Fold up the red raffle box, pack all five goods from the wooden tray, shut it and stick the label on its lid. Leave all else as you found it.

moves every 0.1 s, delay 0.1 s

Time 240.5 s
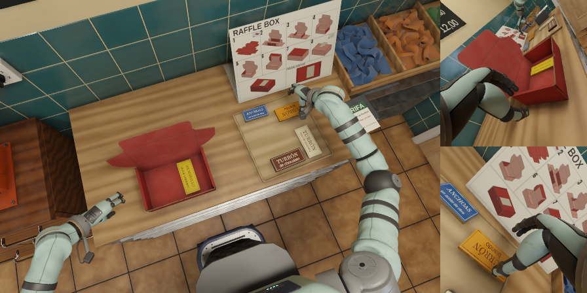C573 R576730365500600500463500593071t513497604i517581605m503581605e620693280 L424715268516597521442526423035t512484604i518437605m503436605e398672170

R501528501
R501532500
R501530500
R501523500
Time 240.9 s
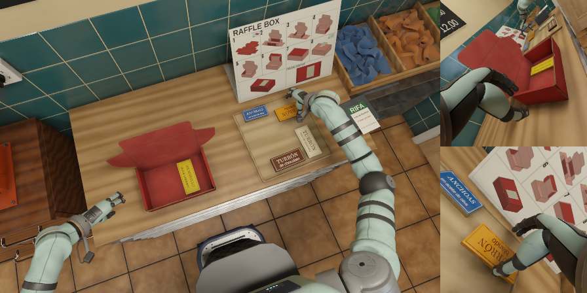C573 R576740366500600499463501593071t513497604i517581605m503581605e618697279 L424716268516597521442526423035t512484604i518437605m503436605e398672170

R501515499
R501507499
hold
hold
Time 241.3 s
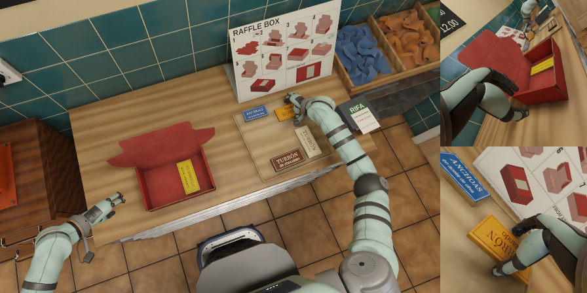C573 R576748366500600500463500593071t513497604i517581605m503581605e616700278 L424716268516597521442526423035t512484604i518437605m503436605e398672169

Rt500503500i500497500m500497500
Rt500508500i500492500m500491500
Rt500512500i500488500m500488500
Rt500511500i500488500m500488500
Rt500499500i500493500
